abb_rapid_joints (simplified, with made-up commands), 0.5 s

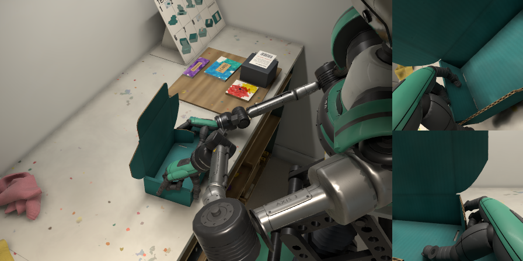R joints 4 36 -36 88 33 8 44, 487 -122 8, 40 70 -59, 90 -16 42, 56, tips 48 1 121, 22 101 125, 7 44 74, -10 40 66, -20 40 58. L joints 72 37 -104 111 26 -80 85, 428 97 53, -2 22 -97, -100 2 3, 51, tips 14 2 124, 25 -85 123, 11 -42 68, -10 -41 65, -28 -95 107. Torso joints 333. Base. Camera 230 690 906, 18 -69 -70, -96 -28 2
T_ROB_R: MoveAbsJ [3.7,36.3,-35.6,88.0,33.3,7.8,43.7], v10, fine, tool0;
T_ROB_R: g_MoveTo 56.0;
T_ROB_R: Set_thumb [48.4,1.4,120.6];
T_ROB_R: Set_index [22.1,101.4,125.5];
T_ROB_R: Set_middle [6.6,43.5,74.2];
T_ROB_R: Set_ring [-9.7,39.7,66.5];
T_ROB_R: Set_little [-19.9,39.7,58.4];
T_ROB_L: MoveAbsJ [71.8,36.5,-104.1,111.4,26.1,-80.5,84.6], v10, fine, tool0;
T_ROB_L: g_MoveTo 50.7;
T_ROB_L: Set_thumb [14.4,2.0,123.7];
T_ROB_L: Set_index [25.4,-85.2,123.1];
T_ROB_L: Set_middle [10.5,-42.1,68.5];
T_ROB_L: Set_ring [-9.5,-40.7,65.2];
T_ROB_L: Set_little [-27.7,-95.0,107.0];
Set_torso [332.7];
Set_base [0.0,0.0,0.0];

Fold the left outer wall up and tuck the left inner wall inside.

T_ROB_R: MoveAbsJ [4.4,35.7,-36.9,85.4,32.6,9.5,43.2], v30, fine, tool0;
T_ROB_R: g_MoveTo 58.7;
T_ROB_R: Set_thumb [33.1,-3.4,123.6];
T_ROB_R: Set_index [22.7,96.1,126.9];
T_ROB_R: Set_ring [-9.8,39.8,66.4];
T_ROB_R: Set_little [-21.0,39.3,58.9];
T_ROB_L: MoveAbsJ [71.8,36.8,-103.8,111.1,26.4,-80.7,84.4], v10, fine, tool0;
T_ROB_L: g_MoveTo 50.4;
T_ROB_L: Set_thumb [14.5,2.1,123.7];
T_ROB_L: Set_index [23.7,-84.4,123.2];
T_ROB_L: Set_middle [10.4,-42.4,68.4];
T_ROB_L: Set_little [-27.2,-94.4,107.0];
